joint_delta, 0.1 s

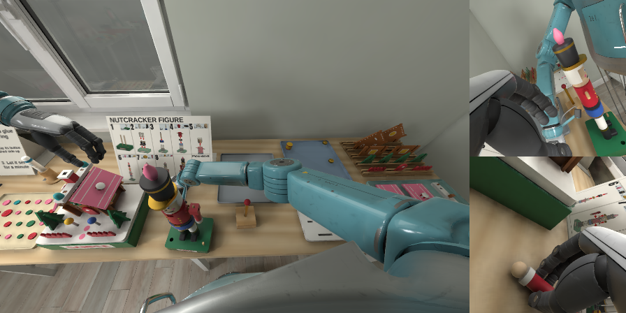R joints 58 -3 -87 54 50 -38 14, 489 117 16, 0 0 -100, 61 79 0, 15, tips 15 31 125, 24 61 126, 7 61 126. L joints 73 41 -46 63 119 -111 -63, 453 259 333, -29 -21 -93, 15 95 -26, 36, tips 15 -21 124, 24 -72 125, 7 -72 125. Torso joints 419. Base. Head -16 48. Camera 111 -22 624, 64 -18 -74, -28 -96 0

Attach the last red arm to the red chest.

R499500500499499501500485t501512495i499496497m499496497 L500500500500500500500499t500500500i500500500m500500499
